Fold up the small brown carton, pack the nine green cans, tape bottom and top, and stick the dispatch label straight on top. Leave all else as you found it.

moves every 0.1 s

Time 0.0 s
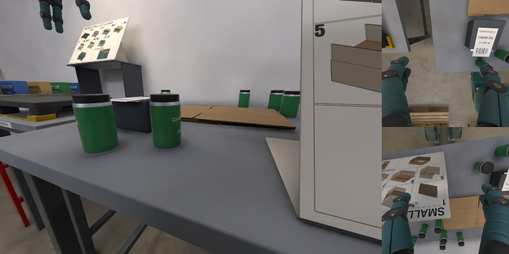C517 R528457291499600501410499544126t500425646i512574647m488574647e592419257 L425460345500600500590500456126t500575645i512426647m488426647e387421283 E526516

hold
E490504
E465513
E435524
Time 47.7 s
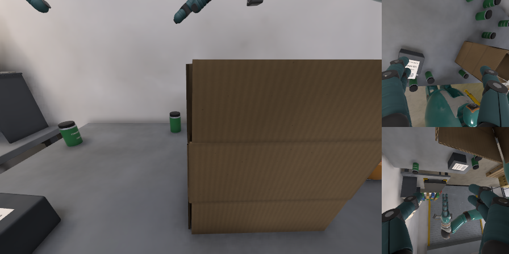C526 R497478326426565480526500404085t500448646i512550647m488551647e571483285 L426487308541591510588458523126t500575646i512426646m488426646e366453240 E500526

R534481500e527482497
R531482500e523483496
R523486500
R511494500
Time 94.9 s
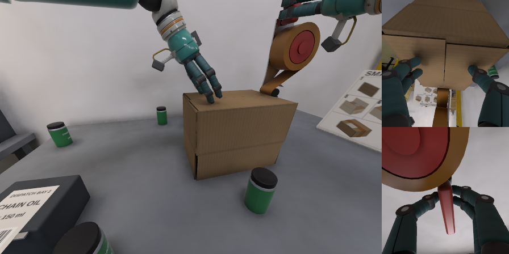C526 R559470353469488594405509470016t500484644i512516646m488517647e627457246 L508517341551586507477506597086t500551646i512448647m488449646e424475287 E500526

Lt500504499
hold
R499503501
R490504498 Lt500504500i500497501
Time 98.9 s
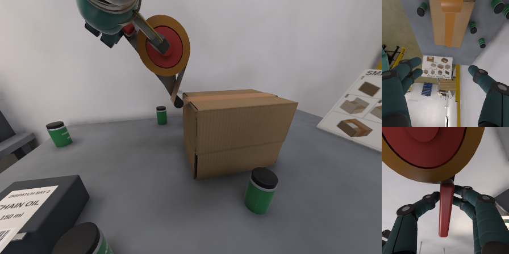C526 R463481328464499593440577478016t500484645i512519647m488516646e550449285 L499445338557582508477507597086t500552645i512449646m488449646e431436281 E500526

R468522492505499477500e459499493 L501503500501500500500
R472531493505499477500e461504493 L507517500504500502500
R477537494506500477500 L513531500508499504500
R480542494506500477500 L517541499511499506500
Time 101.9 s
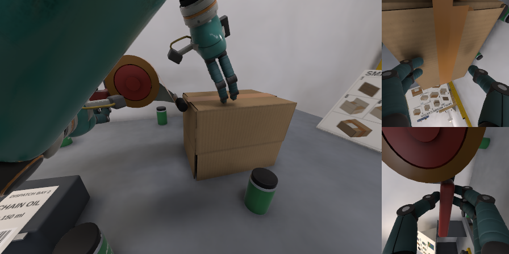C526 R445516325474504597515599500016t500484645i512519647m488516646e514463275 L517512338539582542479463591084t500552645i512453645m488449646e425466287 E500526

R511501504501500495500e503494502 L500510501i500495501
R511501505501501495500 Li500493501
R510499504501501496500 L498510501i500490502
Li500488501
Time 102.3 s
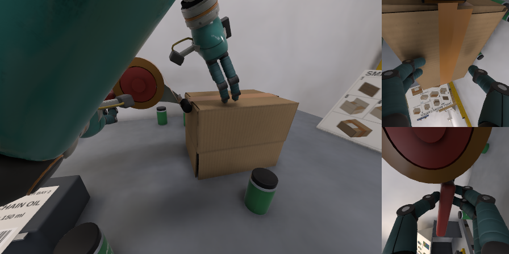C526 R447517326474505596519598501016t500484645i512519647m488515646e515461276 L518513338540582542478464591082t500552645i512457646m488449646e425466287 E500526

Li500486501
Li500484501
Li500482501
Li500481500
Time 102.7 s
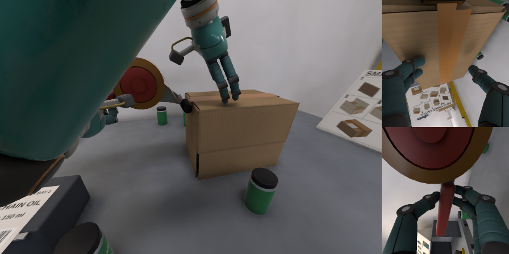C526 R447517326474505596520598501016t500484645i512519647m488515646e515461276 L518512338540582542478464591083t500552645i512455647m488449646e425466287 E500526

Li500481500
Li500481499
R506502504501500499500i500478491m500484494 Li500480499
R506509504503498500500 Li500479498
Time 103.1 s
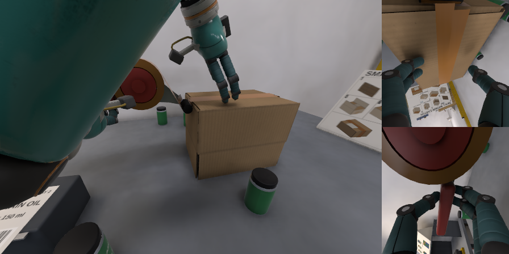C526 R447517326473504596519598501016t500484645i512519647m488515646e515462276 L518512338540582542478464591084t500552645i512453647m488449646e425466287 E500526

R506516504504497500500 Li500479498
R505519504 Li500478498
R502516503501501501500 Li500478498
R497509501499501504500 Li500478498
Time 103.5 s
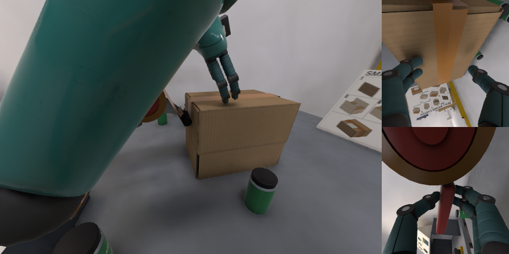C526 R447525326471500596517598505016t500484645i512519647m488515646e514469276 L517512338540582542478464591085t500552645i512451647m488449646e425466287 E500526

R492500499498500507500 L498508500
R489488498497500510500 L498498500i500478497
R490477498497500512500 L498486501502500502500
R492470499498500512500 L499473500i500488497
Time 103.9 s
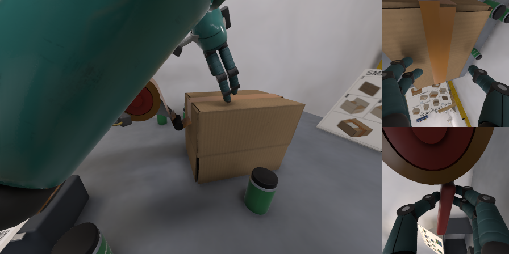C526 R443519325471500596498600500016t500484645i512519647m488515646e514469275 L517507338538582542478464591095t500552645i512432645m488449646e425464286 E500526

R494466498497500514500e505482503 L500459500i500506500
R496462498496500518500i500477490e508481504 L500450500i500515502
R497459499495500520500e511483505 L500444501i500516502
R496457500495500521500e512485504 L501441500i500511501
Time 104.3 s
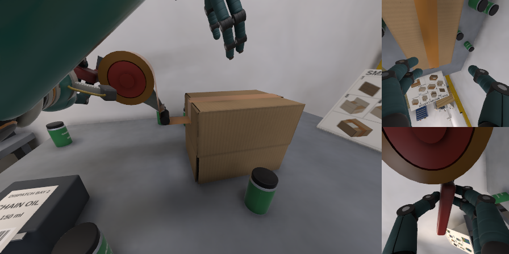C526 R442504325472498596474596495016t500484645i512519647m488515646e518461278 L517488338538582543478462590089t500552645i512443646m488449646e426453285 E500526

R496459500495500521500e511487504 L501443500
R496460499495500521500e509488504 L500443500
R497462497492499521500e511489504 L500453501
R497465493486498520500e516489505 L500472501
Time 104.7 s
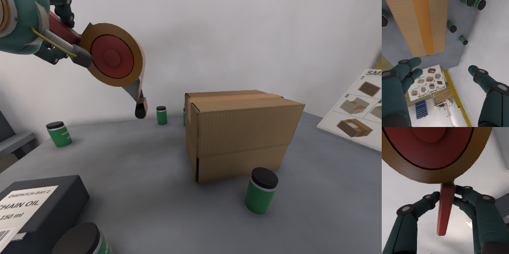C526 R440486324472498596444581485016t500484645i512519647m488515646e523456279 L517464338538582543479463590086t500552645i512449646m488449646e431441283 E500526

R507472489482497519500e527489509 L501489502
R528479485480496518500e544491514 L500498505
R546482483481497515500e557492514 L500498507
R555486482484498510500e562494510 L501499508
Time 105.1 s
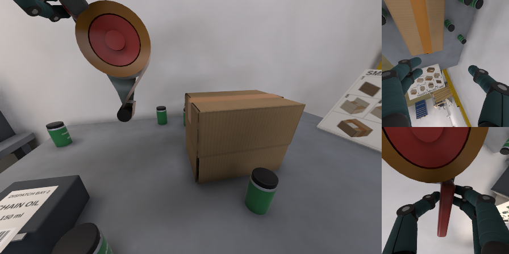C526 R453475317465518592424552461016t500484645i512519647m488515646e541452284 L517460340538582543479463590086t500552645i512449646m488449646e433439282 E500526

R558492482487498506500e562496505 L501502508
R559497483488499503500e562496500 L500504508
R559500485489499500500e561494495 L499503508
R559502487490499495500e561492489 L500503508
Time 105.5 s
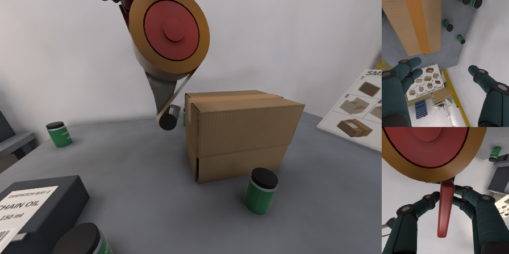C526 R479474309461532586424541450016t500484645i512519647m488515646e568450284 L517461344538582543479463590086t500552645i512449646m488449646e434440283 E500526

R559506490491499489500e559490483 L500504508
R557509496494497482500e556486476 L501502507
R551514504496495476500e549486475 L500503507
R542516513499493473500e536488479 L499502508
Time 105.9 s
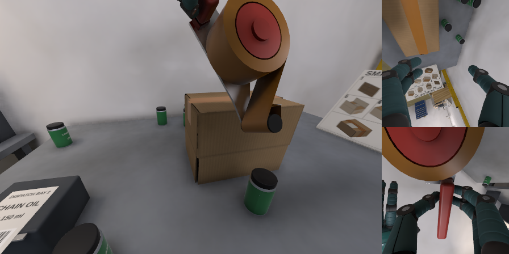C526 R500478308467547582437553444016t500483645i512518647m488515646e592446275 L517462347538582543479463590086t500552645i512449646m488449646e436441283 E500526

R533517519502492472500e524492485 L499503509
R527517524503490472500e516495488 L500502509
R523515525504488472500e513496490 L500499508
R523516526505487473500e511498491 L500500507
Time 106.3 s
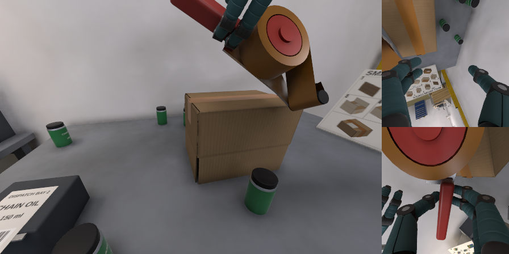C526 R514487319477556580477577440016t500483645i512519647m488515646e601444269 L517463351538582543479463590086t500552645i512449646m488449646e439441283 E500526

R521515525505488476500e509499493 L500501507
R516511520504490480500e507498495 L500500506
R511507513503492486500m500486495e504499497 L500501504
R504502505e502500499
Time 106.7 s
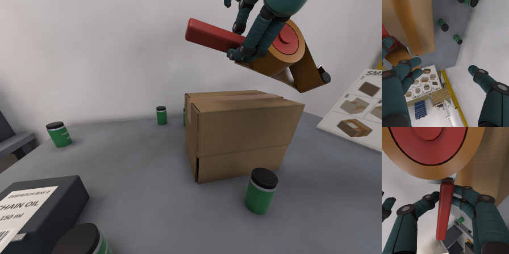C526 R521491327480557580505582443016t500483645i512519647m488515646e605443267 L517463353538582543479463590086t500552645i512449646m488449646e441441283 E500526

Re500499500
hold
L499500500
R500500500
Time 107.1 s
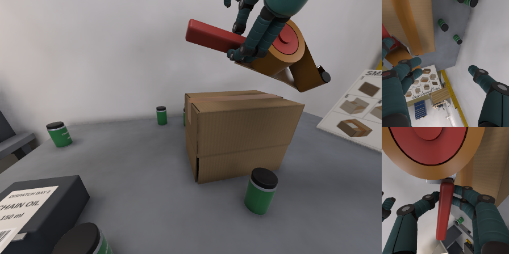C526 R521491327480557580505582443016t500483645i512519647m488515646e605444267 L517463353538582543479463590086t500552645i512449646m488449646e441442283 E500526

hold
B500498501
B501495502
B502491504
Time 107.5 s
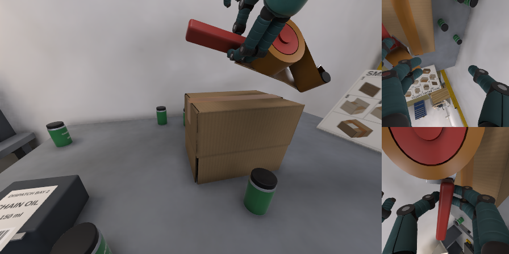C526 R521491327480557580505582443016t500483645i512519647m488515646e605444267 L517463353538582543479463590086t500552645i512449646m488449646e441442283 E500526

Ri500477489 B503487505
B503483507
B504480509
B505476510
